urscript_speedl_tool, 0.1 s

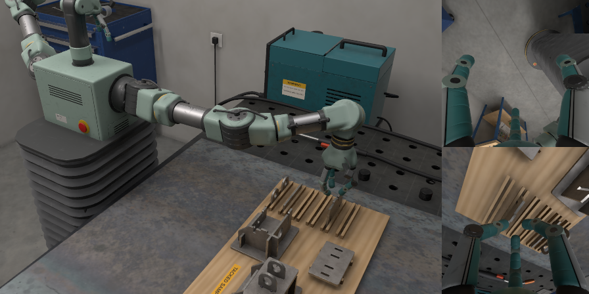R 324 782 1007, 0 100 0, -88 0 47, 27, tips 0 -22 146, 19 11 147, -18 11 146. L -514 582 1762, 0 100 0, 85 0 -53, 142, tips 0 82 147, 71 -41 147, -71 -41 147. Base. Camera 911, 0 54 84, 100 0 0

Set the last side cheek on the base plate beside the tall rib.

speedl(in_tool([0.000, -0.004, 0.022, 0.00, 0.00, 0.08]), a=5) # right
rq_move(206) # right
set_thumb([0.000, 0.000, 0.000]) # right
set_index([0.000, 0.000, 0.000]) # right
set_middle([0.000, 0.000, 0.000]) # right
speedl(in_tool([-0.003, 0.001, -0.001, 0.00, 0.00, 0.00]), a=5) # left
rq_move(0) # left
set_thumb([0.000, 0.000, 0.000]) # left
set_index([0.000, 0.000, 0.000]) # left
set_middle([0.000, 0.000, 0.000]) # left
set_base([0.000, 0.000, 0.00])
